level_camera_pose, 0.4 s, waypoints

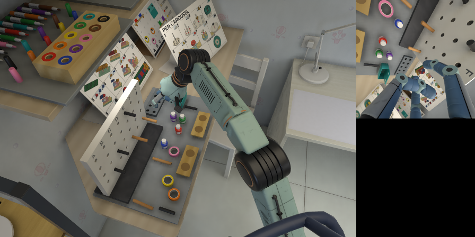R -91 714 645, -46 87 16, -82 -49 29, 38, tips 0 29 102, 23 13 147, -23 13 147. Camera 938, -3 78 62, 100 4 0
R477678411454587516418451529038t500500500i500500500m500500500

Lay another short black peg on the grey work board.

R460667393452587516418450529038t500500499m499500500
